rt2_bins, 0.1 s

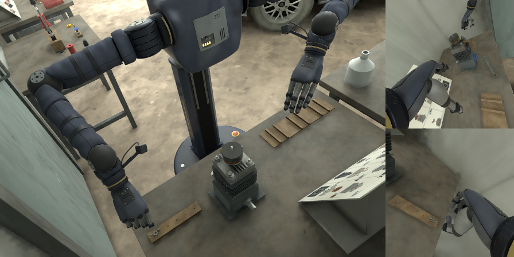R 454 -489 131, 5 1 -100, 100 3 5, 12, tips 17 27 106, 18 65 107, 7 43 74, -10 40 66, -21 39 59. L 440 75 248, 3 -19 -98, -47 87 -18, 96, tips 15 14 122, 21 -109 123, 4 -109 124, -13 -109 121, -28 -107 100. Base. Camera 896 -456 894, -63 25 -74, 52 84 -16

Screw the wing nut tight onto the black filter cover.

0 128 127 115 128 128 128 222 129 129 128 128 128 128 128 128 128 128 128 128 128 128 128 128 128 128 128 128 128 0 128 128 128 128 128 128 128 128 128 128 128 128 128 128 128 128 128 128
